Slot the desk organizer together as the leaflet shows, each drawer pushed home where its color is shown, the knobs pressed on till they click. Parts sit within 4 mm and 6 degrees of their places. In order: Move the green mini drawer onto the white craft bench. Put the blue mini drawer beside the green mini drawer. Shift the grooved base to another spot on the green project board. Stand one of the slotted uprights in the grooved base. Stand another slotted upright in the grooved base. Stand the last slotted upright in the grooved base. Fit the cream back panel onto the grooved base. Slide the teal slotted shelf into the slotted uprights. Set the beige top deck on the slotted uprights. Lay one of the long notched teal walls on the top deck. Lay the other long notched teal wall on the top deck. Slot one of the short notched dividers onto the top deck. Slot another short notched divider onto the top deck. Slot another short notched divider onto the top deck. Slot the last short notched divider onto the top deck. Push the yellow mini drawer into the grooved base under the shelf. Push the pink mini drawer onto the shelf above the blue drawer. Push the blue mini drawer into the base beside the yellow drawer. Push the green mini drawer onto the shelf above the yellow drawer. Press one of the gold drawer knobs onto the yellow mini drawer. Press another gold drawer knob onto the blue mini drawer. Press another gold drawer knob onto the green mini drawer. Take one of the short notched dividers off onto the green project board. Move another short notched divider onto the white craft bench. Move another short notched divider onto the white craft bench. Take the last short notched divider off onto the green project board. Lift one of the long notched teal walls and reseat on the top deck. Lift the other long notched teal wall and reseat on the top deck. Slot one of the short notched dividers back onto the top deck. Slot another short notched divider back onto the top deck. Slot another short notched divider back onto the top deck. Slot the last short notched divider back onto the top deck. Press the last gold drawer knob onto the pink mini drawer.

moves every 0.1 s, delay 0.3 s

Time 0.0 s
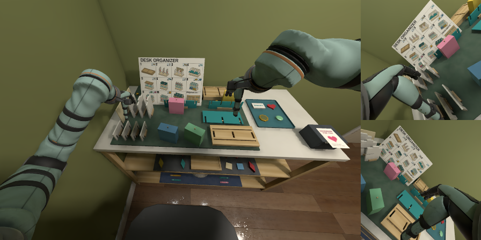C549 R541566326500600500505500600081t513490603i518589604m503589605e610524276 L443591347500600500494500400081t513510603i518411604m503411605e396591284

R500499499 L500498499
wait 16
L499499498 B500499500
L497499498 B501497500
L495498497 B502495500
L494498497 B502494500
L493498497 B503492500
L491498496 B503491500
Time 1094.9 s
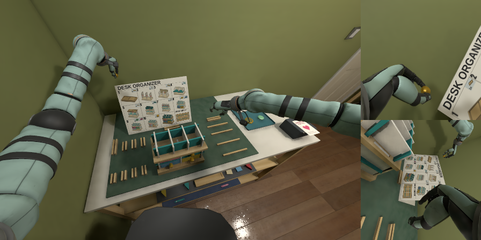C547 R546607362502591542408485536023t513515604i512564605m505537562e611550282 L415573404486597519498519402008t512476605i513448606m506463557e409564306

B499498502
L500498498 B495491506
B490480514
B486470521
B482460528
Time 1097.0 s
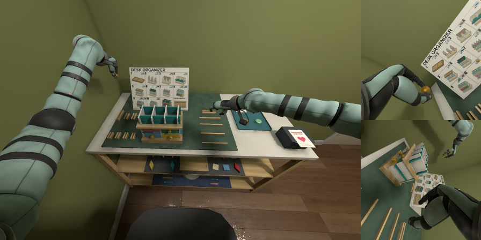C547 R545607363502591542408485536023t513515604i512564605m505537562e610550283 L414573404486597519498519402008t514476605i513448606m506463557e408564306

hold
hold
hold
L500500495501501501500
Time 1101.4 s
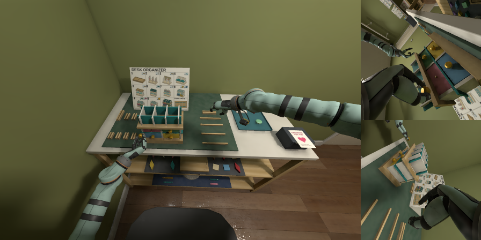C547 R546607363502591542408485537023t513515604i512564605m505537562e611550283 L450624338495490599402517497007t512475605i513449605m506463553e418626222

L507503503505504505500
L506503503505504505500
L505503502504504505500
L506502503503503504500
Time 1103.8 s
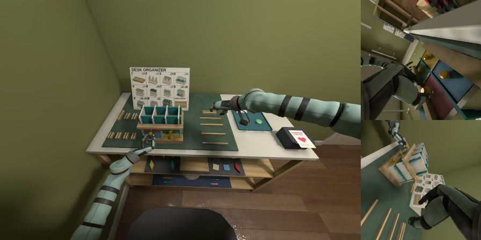C547 R546607363502591542408485536023t513515604i512564605m505537562e611550283 L459629344511474596401498511007t512475605i513449605m506463553e421627233

hold
hold
hold
L500498500
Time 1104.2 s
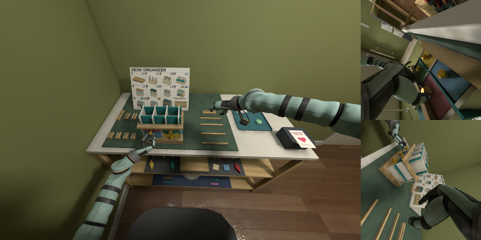C547 R546607363502591542408485536023t513515604i512564605m505537562e611550283 L459630345509474596400498509007t512475605i513449605m506463553e422628234

hold
L499499500
L499499501
hold
L500498500
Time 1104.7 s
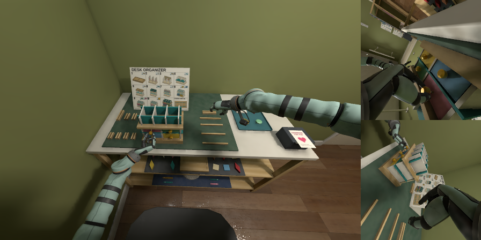C547 R546607363502591542408485537023t513515604i512564605m505537562e611550283 L459630345509474596400498509007t512475605i513449605m506463553e422628234

L500498500
L499498501
L499499501
hold
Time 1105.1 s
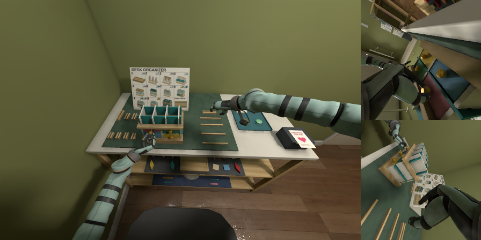C547 R546607363502591542408485536023t513515604i512564605m505537562e611550283 L459630346509474596400498509007t512475605i513449605m506463553e422628234

L500499501
hold
L500499501
hold
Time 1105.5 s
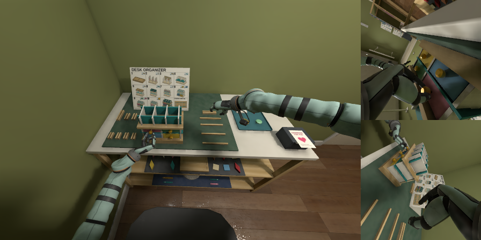C547 R546607363502591542408485536023t513515604i512564605m505537562e611550283 L459630347509474596400498509007t512475605i513449605m506463553e422628235

L499498500
L499498501
hold
L500499501
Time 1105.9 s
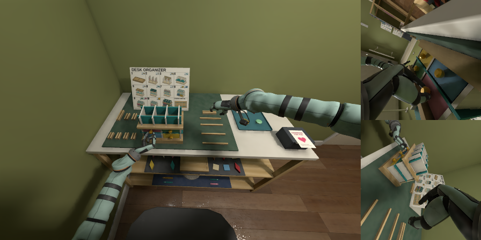C547 R546607363502591542408485536023t513515604i512564605m505537562e611550283 L459630347509474596400498509007t512475605i513449605m506463553e422628236

hold
L500498500
L500498501
hold
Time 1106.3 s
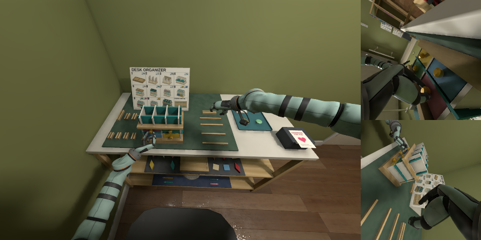C547 R546607363502591542408485537023t513515604i512564605m505537562e611550283 L459630348509474596400498509007t512475605i513449605m506463553e422628237

L499499500
L499499500
L500498501
L500498501
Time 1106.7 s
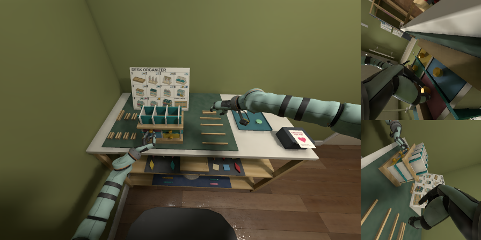C547 R546607363502591542408485536023t513515604i512564605m505537562e611550283 L459630349509474596400498509007t512475605i513449605m506463553e422628237

hold
L499499501
hold
hold
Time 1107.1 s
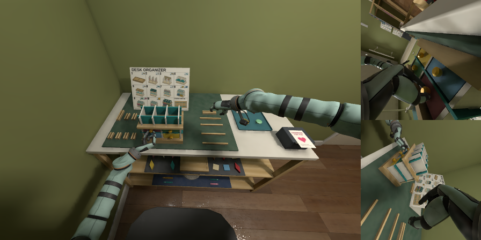C547 R546607363502591542408485536023t513515604i512564605m505537562e611550283 L459630349509474596400498509007t512475605i513449605m506463553e422628238

hold
hold
L500499498
L500498497
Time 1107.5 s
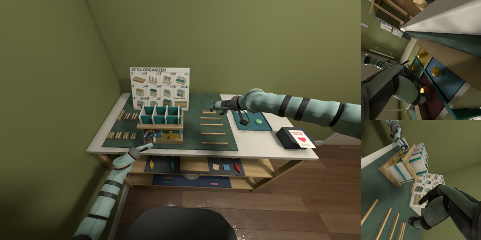C547 R546607363502591542408485536023t513515604i512564605m505537562e611550283 L459630350509474596400498509006t512475605i513449605m506463553e422628238

L500498496
L500499496
L500499496
L499499496
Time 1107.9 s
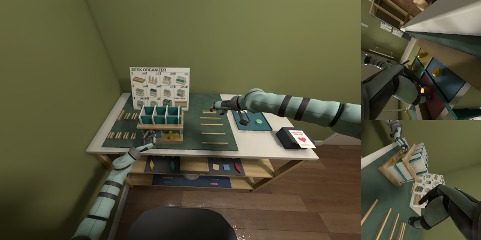C547 R546607363502591542408485536023t513515604i512564605m505537562e611550283 L459630349509474596400498509007t512475605i513449605m506463553e422627238

L499499496
hold
hold
hold
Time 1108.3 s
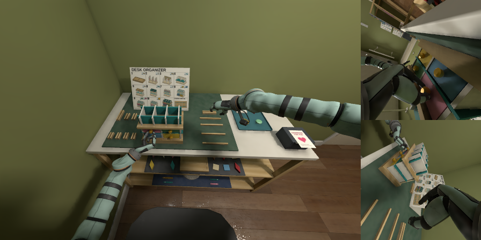C547 R546607363502591542408485536023t513515604i512564605m505537562e611550283 L459630348509474596400498509007t512475605i513449605m506463553e422628236

L500498500
Lt501491498i501507498
L500499501t501493498i501506498
L500499502
L500499502m500500501
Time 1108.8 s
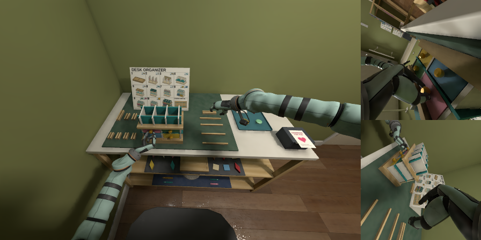C547 R546607363502591542408485536023t513515604i512564605m505537562e611550283 L459630348509474596400498509007t512475605i513449605m506463553e422628236

L499498502
L499498502
Lt501495499i501505499
L500499500m500500501
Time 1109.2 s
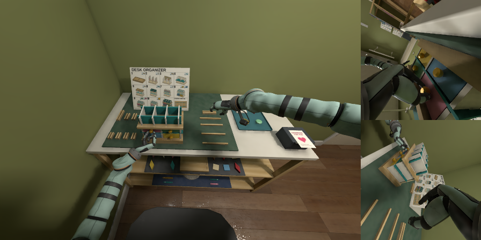C547 R546607363502591542408485536023t513515604i512564605m505537562e611550283 L459630349509474596400498509007t512475604i513448605m506463554e422628237

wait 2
Lt501496499i500504499
Lt500499500i500501500
Lt500501500i500499500
Lt500501500i500499500
Lt500502500i500498500
Lt500502500i500497500
Lt500505500i500494500m500500501
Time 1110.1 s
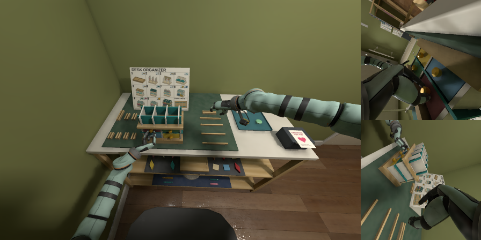C547 R546607363502591542408485537023t513515604i512564605m505537562e611550283 L459630350509474596400498509009t512477605i513447606m506463555e422628238

Lt501508500i500491500m500501503
Lm500500505
Lt501504500m499500505
Lm499500504
hold
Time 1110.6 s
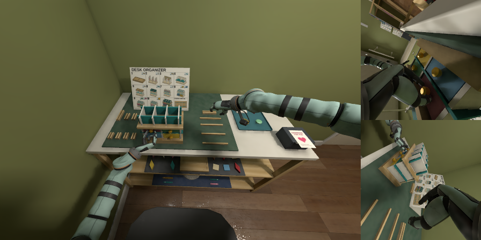C547 R546607363502591542408485536023t513515604i512564605m505537562e611550283 L459630350509474596400498509017t512481605i513441606m506463556e422628238

hold
Lm500500501
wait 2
L499498497
L499498495
L499499490
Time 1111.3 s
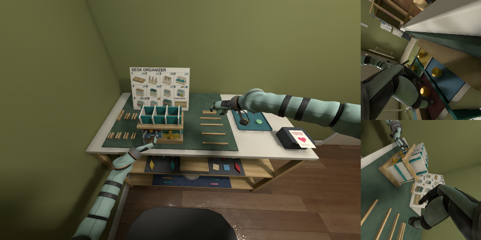C547 R546607363502591542408485536023t513515604i512564605m505537562e611550283 L459630350509474596400498509023t513485605i513436606m505463562e422628238

L499499485
L498497481
L497495480
L497495482
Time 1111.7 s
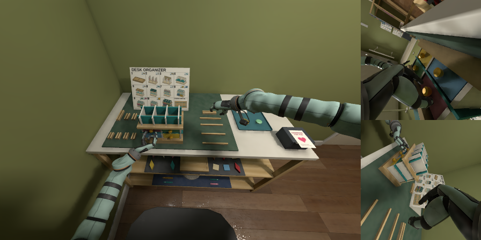C547 R546607363502591542408485536023t513515604i512564605m505537562e611550283 L459630347509474596400498509023t513485605i513436606m505463562e422628236

L497495485
L497495490
L498496494
hold
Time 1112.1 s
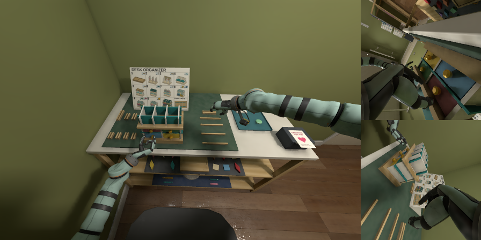C547 R546607363502591542408485536023t513515604i512564605m505537562e611550283 L458629340509474596400498509023t513485605i513436606m505463562e420627228

hold
hold
L500499498
L500499497 B501500500
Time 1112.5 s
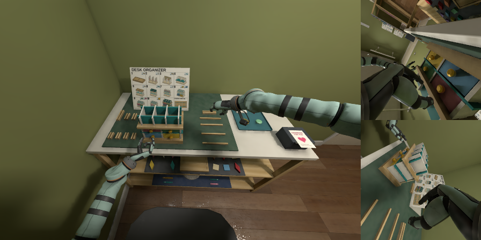C547 R546607363502591542408485537023t513515604i512564605m505537562e611550283 L457628337509474596400498509023t513485605i513436606m505463562e419627225

L500498495 B503500500
L499498494 B505500500
L499499493 B507500500
L499500492 B508500500
L500499490 B510500500
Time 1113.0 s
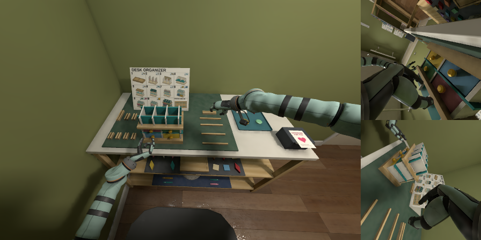C546 R546607363502591542408485536023t513515604i512564605m505537562e611550284 L457627336509474596400498509023t513485605i513436606m505463562e420627225

L500498488 B511500500
L499499487 B512500500
L499499486 B513500500
L499499485 B514500500
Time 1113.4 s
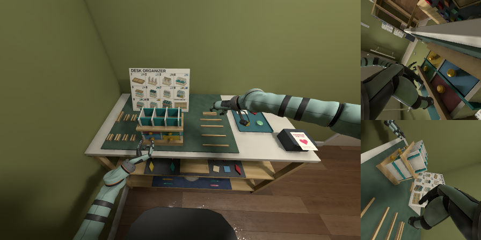C547 R546607363502591542408485536023t513515604i512564605m505537562e611550283 L457627332509474596400498509023t513485605i513436606m505463562e419626221

L499498484 B515500500
L499498483 B515500500
L499499483 B516500500
L499499483 B516500500
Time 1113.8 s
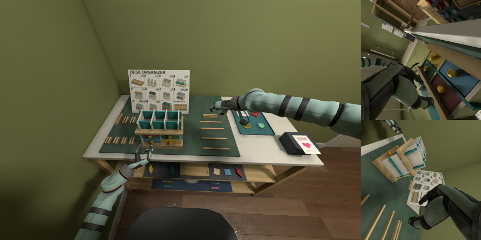C547 R546607363502591542408485536023t513515604i512564605m505537562e611550283 L457628327509474596400498509023t513485605i513436606m505463562e419625215

L499499483 B516500500
L499499483 B516500500
L499499483 B516500500
L499498484 B516500501
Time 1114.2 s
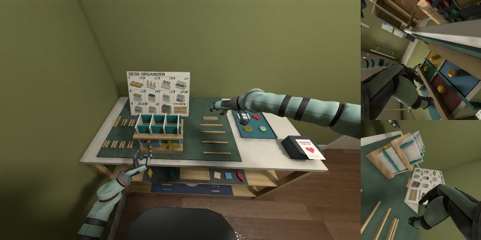C546 R546607363502591542408485536023t513515604i512564605m505537562e611550284 L456627320509474596400498509023t513485605i513436606m505463562e420623209

L499498484 B515500501
L499499485 B514500500
L499499486 B513500500
L500499487 B512500500
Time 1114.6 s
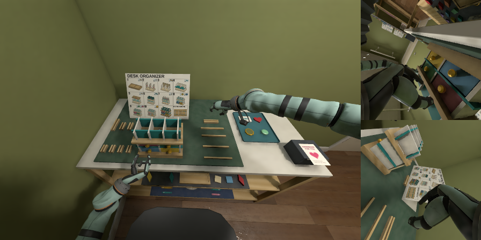C547 R546607363502591542408485536023t513515604i512564605m505537562e611550283 L456627312509474596400498509023t513485605i513436606m505463562e420621201

L500499488 B511500500
L499498490 B509500500
L499498492 B508500500
L499499492 B507500500
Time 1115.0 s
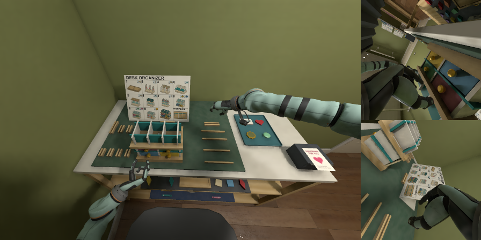C547 R546607363502591542408485536023t513515604i512564605m505537562e611550283 L456628306509474596400498509023t513485605i513436606m505463562e421618196

L500499494 B505500500
L500499496 B503500500
hold
hold
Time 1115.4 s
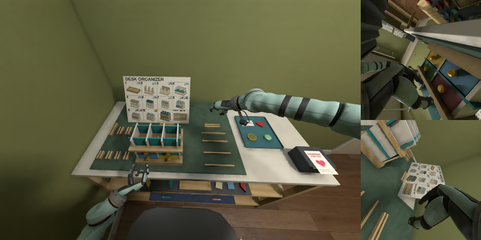C547 R546607363502591542408485536023t513515604i512564605m505537562e611550283 L455627303509474596400498509023t513485605i513436606m505463562e421616193

R497500497498500501500
R495501497496501502500
R494502497496501502500
R494502497495501503500
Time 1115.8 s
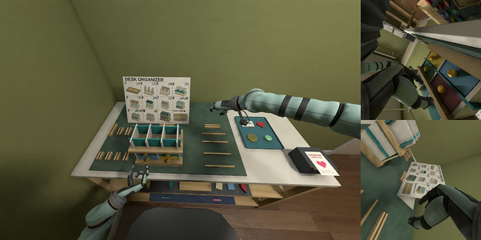C547 R546607363502591542408485536023t513515604i512564605m505537562e611550283 L455628302509474596400498509023t513485605i513436606m505463562e421616192

R494502496494501503500
R493502495494501504500
R492503495493502504500
R491504495491502504500
